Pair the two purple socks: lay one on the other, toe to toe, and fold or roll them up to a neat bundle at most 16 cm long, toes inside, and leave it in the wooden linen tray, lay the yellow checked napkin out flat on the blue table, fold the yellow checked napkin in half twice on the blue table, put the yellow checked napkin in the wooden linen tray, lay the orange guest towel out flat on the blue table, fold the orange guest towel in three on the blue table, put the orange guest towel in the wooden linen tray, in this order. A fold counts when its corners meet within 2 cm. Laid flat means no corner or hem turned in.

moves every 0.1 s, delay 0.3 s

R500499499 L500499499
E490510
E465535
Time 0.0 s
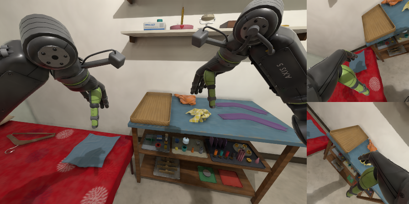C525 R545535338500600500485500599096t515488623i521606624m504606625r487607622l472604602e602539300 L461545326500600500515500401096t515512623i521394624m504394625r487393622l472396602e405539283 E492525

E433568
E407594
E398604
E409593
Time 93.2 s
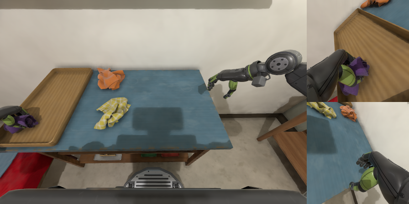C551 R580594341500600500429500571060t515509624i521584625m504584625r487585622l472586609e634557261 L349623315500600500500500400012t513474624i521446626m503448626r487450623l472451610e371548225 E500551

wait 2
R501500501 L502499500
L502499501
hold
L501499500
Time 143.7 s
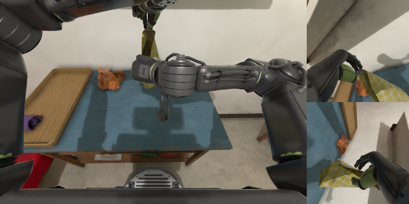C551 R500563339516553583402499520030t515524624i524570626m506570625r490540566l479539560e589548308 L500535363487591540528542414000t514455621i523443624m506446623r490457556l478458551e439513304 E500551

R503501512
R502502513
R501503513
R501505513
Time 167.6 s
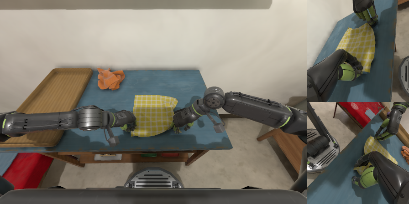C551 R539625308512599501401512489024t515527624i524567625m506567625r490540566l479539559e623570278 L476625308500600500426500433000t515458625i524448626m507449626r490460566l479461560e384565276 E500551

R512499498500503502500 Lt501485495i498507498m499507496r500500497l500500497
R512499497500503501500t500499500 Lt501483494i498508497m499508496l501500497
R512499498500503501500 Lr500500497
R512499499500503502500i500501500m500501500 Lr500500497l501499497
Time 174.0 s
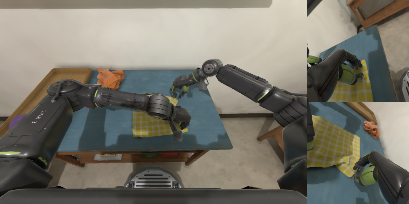C551 R538615354500600500406500534010t515534625i524559626m506559625r490540566l479539559e611567292 L534619308499600500407499462013t515467624i524439626m507439625r490460566l479461559e436568310 E500551

L499499500
R499500499 L499500500
R497504499 L498502499
R495509499 L497504498
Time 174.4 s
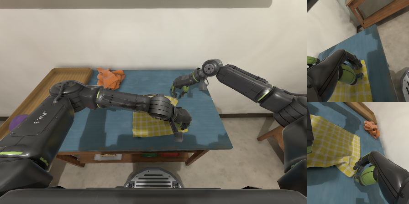C551 R538615354500600500406500534010t515534625i524559626m506559625r490540566l479539559e611567292 L534620308500600500407499462013t515467624i524439626m507439625r490460566l479461559e436568310 E500551

R494513500 L497506498
R493514501 L496508499501500499500
R494513501 L496508499
R495511500 L496508498
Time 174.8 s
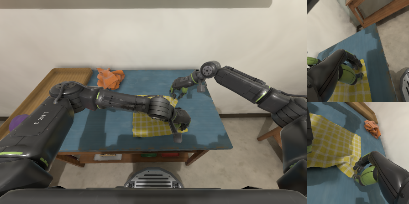C551 R536620354500600500406500534010t515534625i524559626m506559625r490540566l479539559e609569292 L533623308500600500407500462013t515467624i524439626m507439625r490460566l479461559e435569309 E500551

R497508499 L497507498
R498506499 L497505499
R499505499 L498502499
R499503499500499500500
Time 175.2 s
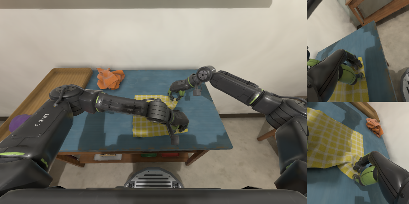C551 R535625355500600500406500534010t515534625i524559626m506559625r490540566l479539559e608572293 L532626307500600500407500462013t515467624i524439626m507439625r490460566l479461559e434572308 E500551

R500501502500496500500 Li499500500
R500501504500493500500t501500500
R501501507500492500500
R501501508500491500500i499500500
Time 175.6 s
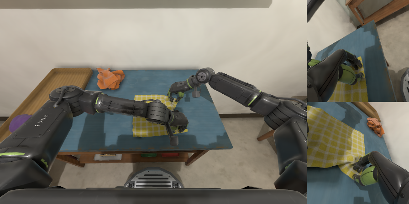C551 R535626356500600500405500531010t515534625i524559626m506559625r490540566l479539559e607573293 L532626308501600500407501462013t515467624i524439625m507439625r490460566l479461559e433572308 E500551

R502501509500491500500t499499500 Li500499500
R502501509500491500500 Lt500501501
R502501509500491499500
R502501510500491499500t498499500
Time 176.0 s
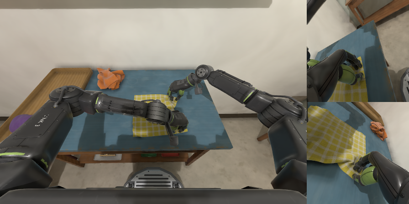C551 R536626359499600500402499518009t516535624i523559625m506559625r490540566l479539559e603573296 L532626308501600500407501462013t515467624i523439625m507439625r490460566l479461559e433572308 E500551

R503501510500491500500
R503501510500491500500t498498500i501500500
R502501510501492500500 Lt499503500
R502501509501492499500
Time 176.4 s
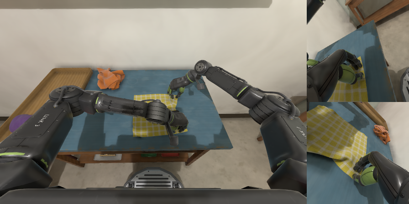C551 R537626364499600499400499505009t515535624i523559625m506559625r490540566l479539559e597573300 L532626308500600500407501462013t515466625i523438625m507439625r490460566l479461559e434572308 E500551

R502501508500491499500i500501500
R502501507500491500500t499499501 Li501500500
R502501506500491500500
R502501505500492499500 Lt500503501
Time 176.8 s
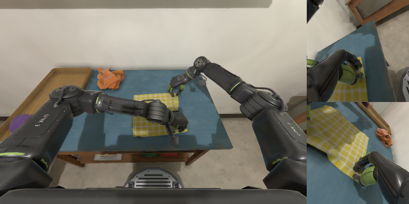C551 R537626367500600500400500494010t515534624i524559625m506559625r490540566l479539559e590572304 L532626308500600500407501462013t515467624i523439625m507439625r490460566l479461559e433572308 E500551

R501501502500495499500
Li500500501
Lt499503501
Rt499497500
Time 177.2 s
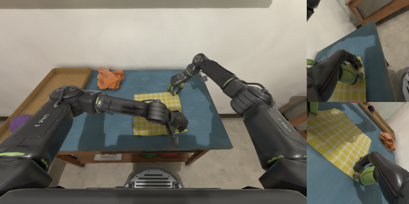C551 R538626369500600500401500483009t515535624i524560625m506559625r490540566l479539559e584571307 L532626308501600500407501462013t515467624i524439625m507439625r490460566l479461559e434572308 E500551

hold
R500500500t499496500m500501500 L498501499t499503500i499498500m500499500
R501495499t500496501 L498497499
R501489498t500496501i500501500m500502500 L498491500t500504500i500497500m500499500
R500483498t500499500m500501500e506491500 L498484500t500502500m500499500
R500481497t501501500m500501500 L498482499t501500500
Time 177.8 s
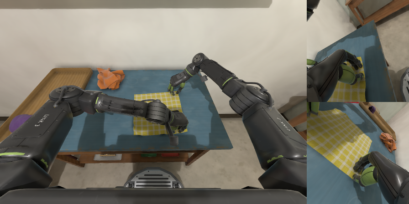C551 R538626369500600500401500483012t514532624i524560625m506560625r490540566l479539559e584570307 L532626307500600500407500462016t514469625i523439626m507438625r490460566l479461559e433572308 E500551

R500481496i500501500 L498483499t501498500
R501483495t501500500i500502500m500502500 L497485499t501499500m500498501
R505484493500506500500 L493489499500498500500
R509484491500512500500t500498500i500502500m500502500 L488492499500496500500t500501500i500499500m500498500
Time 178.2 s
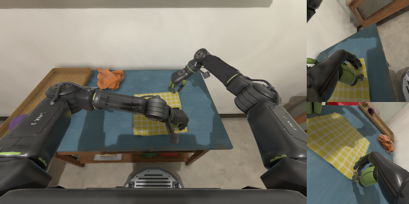C551 R538619368500600500401500483014t515532625i524561625m506561625r490540566l479539559e587567306 L531619307500600500407500462019t515471625i524436626m507437625r490460566l479461559e433568309 E500551

R514484485500514500500 L482494499500495500500e484494497
R518485481500514500500t500497500i500502500m500502500 L475495500500494500500t500502500i500498500m500499500
R520487477500514501500i500502500m500502500 L469495500500494500500
R519488475500515501500t500498500i500503500m500503500 L464495500500494500500m500498500
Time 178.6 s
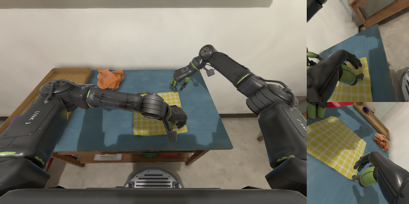C551 R542612364500600500400500497018t515530625i524563625m506563625r490540566l479539559e598566301 L526616307500600500409500458020t515471625i524436626m507435625r490460566l479461559e428566308 E500551

R516490475500515500500e532493473 L459495500500494500500t500501500
R510494474500514500500t500499500 L456495500500494500500t500501500i500499500
R504497473499512500500 L455496500500495500500
R500500471499511500500t500498500i500501500m500501500 L455497500500495501500t500502500i500498500m500499500
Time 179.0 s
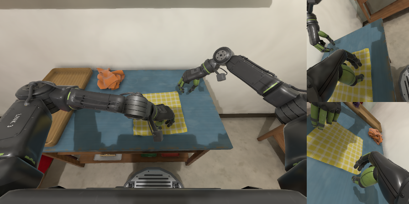C551 R551608355500600500402500519023t515528625i524566625m506566625r490540566l479539559e614565290 L511614308501600500414501449023t515472625i524434626m507434625r490460566l479461559e413565303 E500551

R499501468500510500500 L457497500500494501500
R499503465500510500500i500501500m500501500 L459497500500494500500t500502500i500498500m500498500
R499503463500511500500 L462497500499494500500
R498504462500510500500t500499500i500501500m500501500 L465497500499494500500t500501500e474489470
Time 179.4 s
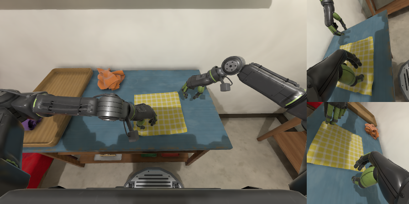C551 R552608342500600500407500536025t515527625i524567625m506567625r490540566l479539559e624563279 L493613308500600501418501442026t515474625i524433626m507433625r490460566l479461559e396562291 E500551

R498504463500510500500 L471497500500495500500
R498504464499510501500t500499500i500501500m500501500 L478498500500495501500
R498503466499510501500 L488499500
R499503469499511500500t500499500i500501500m500501500 L496499499500499500500
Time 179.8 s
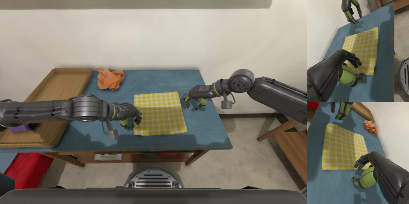C551 R551610325500600501414500551027t515526625i524568625m506568625r490540566l479539559e631561268 L477612308501600500424501435029t515475625i524431626m507431625r490460566l479461559e384558278 E500551

R499502475500511500500
R499502480500509500500
R499501488500506500500 L500500500
hold
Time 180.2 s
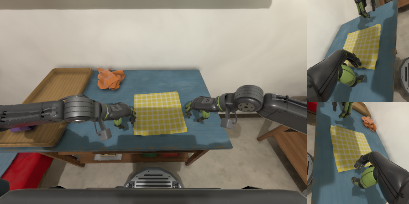C551 R551611314500600500422500563029t515525625i524569625m506569625r490540566l479539559e634559259 L475611308501600500426501433029t515475625i524431626m507431625r490460566l479461559e382557275 E500551

hold
hold
hold
hold
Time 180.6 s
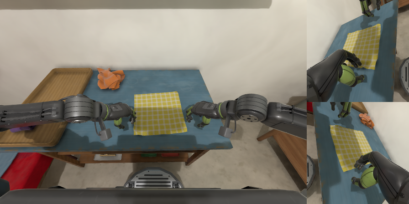C551 R551612311500600500426499567029t515525625i524569625m506569625r490540566l479539559e635559257 L475612309500600500426501433029t515475625i524431626m507431625r490460566l479461559e382557275 E500551

R495504500t500499500i500501500m500501500e498500506 L504504499500498500500t500501500i500499500m500499500
R490509500500499500500 L509509499500496500500t500502500i500498500
R486512501 L513512499500496500500
R485514501t500498500i500501500m500501500 L514513499500496500500m500499500
R484515501 L515514498500496500500
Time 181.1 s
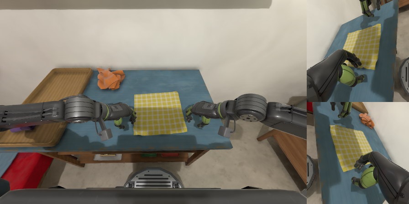C551 R549613311500600500426500567030t515524625i524570625m507570625r490540566l479539559e634560259 L476613308500600500427500432030t515475625i524431626m507431625r490460566l479461559e384559277 E500551

R485515501500499500500i500501500m500501500 L514514498500496500500t500501500i500499500m500499500
R488513500 L511513498501496500500
R492511500 L507511499501496500500
R496508499 L503509499500497500500
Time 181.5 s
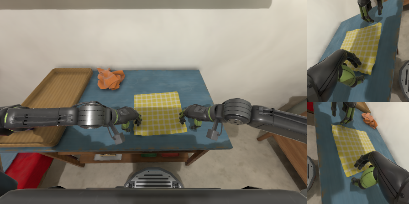C551 R542620312500600500425500566033t514523625i524571625m507571625r490540566l479539559e630566266 L483620308500600500432500427033t515477625i524429626m507429625r490460566l479461559e389566283 E500551

R499506499 L500507499
R500505499 L499506499
R500505499 L499505499
R500504499 L500504499
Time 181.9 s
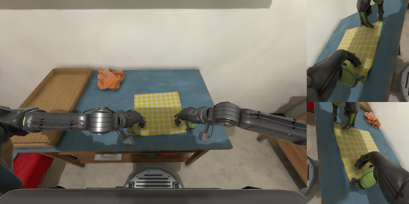C551 R540624312500600500425500566033t514523625i524571625m507571625r490540566l479539559e629569267 L485624308500600500435500424034t514477625i524429626m507429625r490460566l479461559e392570284 E500551

R500503500t501502500 L501503500t501498500i500502500m500501500
R499501500t501506499i499497500m500497500r500500499l500500499 Lm500502500
R499501501t501511498i499495499m500495499r500500497l500500497 L501501500t501498500m500501500
R498501502t501515497i499493499m499493498l501500497 L501501501t501493499i500504499m499503499r500500499
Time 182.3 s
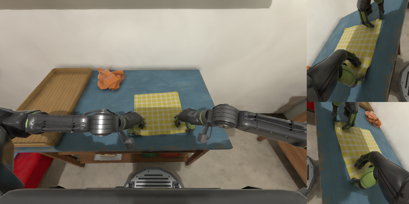C551 R540627312500600500425500566033t514522625i524571625m507571625r490540566l479539559e629570267 L485626308500600500435500424034t514478625i524429626m507429625r490460566l479461559e392571284 E500551

Rt501512497i500494499m499494498r500500497 L501501502t501488497i499506498m499505498r500500497l500500498
R499500501t501509498i500495499m500495499r500500497l501501498 Lt501484496i499508498m499507498l501500497
R499500501i500496499l501501498 L501500501r500500497
Rt500503500i500496500m500497500r500500497l500500498 L501499501r500500497l501499497
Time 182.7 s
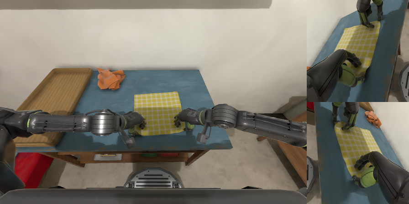C551 R540627312499600500425500566016t516535622i523566625m506565624r490540563l479539557e628570268 L485627308500600500435500424027t515474624i524432625m506432625r490460565l479461559e393571285 E500551

R499500500t500503500m500497500r500500497l500500498 L501499501t500497500i500503500m500503500
R498499501t500503499i499496499l500500498 L501499501t500498500r500500497l500500498
R498500501t500504499i499496499m500497499r500501497l500501498 L501499501t500497500i500503500m500503500r500499497l500500498
R498500501t500504499m500497499l500501498 L501499501t500497499i500503499m500503499l500500498
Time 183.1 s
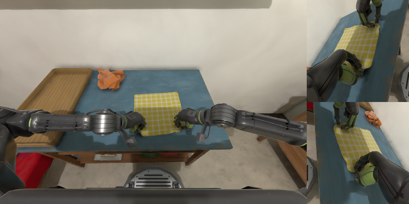C551 R539627313499600500425500566005t516541621i523561624m506561623r490540560l479540554e628570268 L486627309500600500435500424007t516461621i523439624m506438623r490460561l479460555e393571285 E500551

R498499500i500498500 L502499501t500497499i500503499m500503499r500499497l500499498e502497504
R499499501i500498500m500498500r500501499l500501499 L502499501t500497500i500503500l500499498
R499499501 Lr500499498
Rt500503499r499502499 L500499500m500502500l500499499
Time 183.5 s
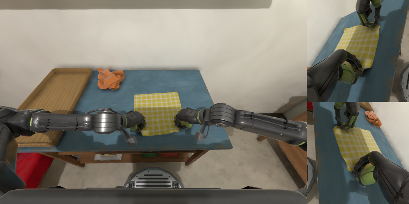C551 R539627313500600500425500566000t516544621i522557623m506557622r490541557l478541552e627571269 L486627310500600500435500424001t516458620i523442623m506441623r490459558l479460553e394571286 E500551

Ri500497500m500498500 Lt500496499i499503499m500503500r499499499
Lr499499499
Rt500504499 Lt500495498i500504499m500504499
Ri500497499m500498499 Li500504499
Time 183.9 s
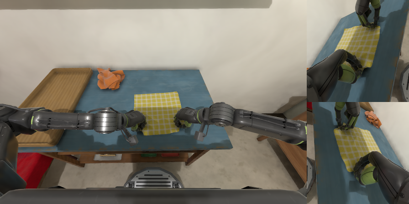C551 R538627314500600500425500566000t516545621i523556624m506556623r490543556l478542551e627571270 L487627310500600500435500424000t516458622i523443624m506443623r490458556l478458551e394570287 E500551

hold
Rt500505499m500497499 Lt500494498
hold
Ri499497499 Li499504499
Rm500496499
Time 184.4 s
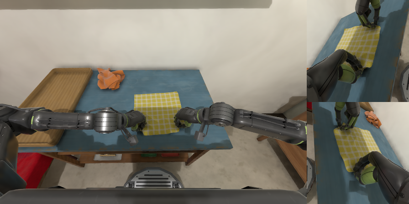C551 R538627314500600500425500566000t516545621i523555624m506556624r490543556l478542551e627571269 L487627310500600500435500424000t516458622i523444624m506444624r490457556l478458551e394570287 E500551

Rt500505498i499497499
Lm500504499
hold
Ri500497500
Lt501493498i500505499
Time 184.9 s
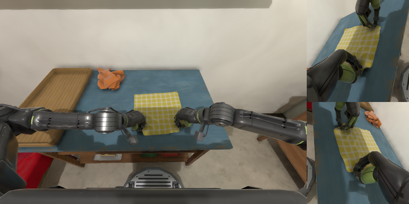C551 R538627314500600500425500566000t516546622i522554623m507555624r490543556l478542551e627571269 L487627310500600500435500424000t516458622i523444624m506444624r490457556l478458551e394570287 E500551

Rt500506498m499496498
Rm499495498
Lt500492497i499505498m500504498
Lt500491497
R499499500i499497499 L500499500
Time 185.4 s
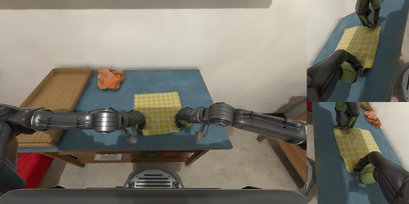C551 R538627314500600500425500566000t516546622i523553624m506555624r490543556l478542551e627571270 L487626310500600500435500424000t516459622i524445625m506445624r490457556l478458551e394570287 E500551

R499496501t500507498 L500496501
R499492503 L500493503
R499490503 L499490504
R499489504m500495498 L499489504
R499488504t501506497i500496498 L499488504
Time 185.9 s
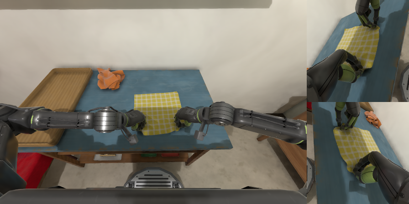C551 R538625314500600500425500566000t516546622i522553624m506554624r490543556l478542551e627570270 L487625311500600500435500424000t516458623i524445625m506445624r490457556l478458551e394570287 E500551

R499489504 L499489504
R499490503m500497499 L499491503
R500493502i499496499 L500493502
hold
